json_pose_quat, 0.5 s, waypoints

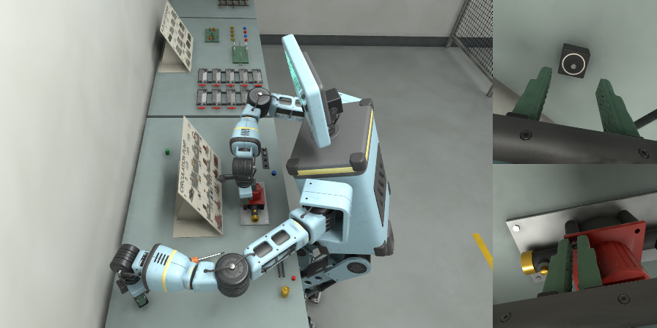R 340 78 66, -6 -12 -99, 42 -91 8, 8. L 550 573 65, -1 0 -100, -82 57 1, 50. Base. Camera 88 1047 1260, 18 -69 -70, -95 -30 4
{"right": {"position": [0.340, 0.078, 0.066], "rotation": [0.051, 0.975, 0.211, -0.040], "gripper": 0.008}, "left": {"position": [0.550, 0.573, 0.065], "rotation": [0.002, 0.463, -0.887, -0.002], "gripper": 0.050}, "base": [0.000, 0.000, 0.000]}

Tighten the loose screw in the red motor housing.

{"right": {"position": [0.341, 0.081, 0.070], "rotation": [0.062, 0.938, 0.335, -0.062], "gripper": 0.023}, "left": {"position": [0.550, 0.573, 0.064]}}
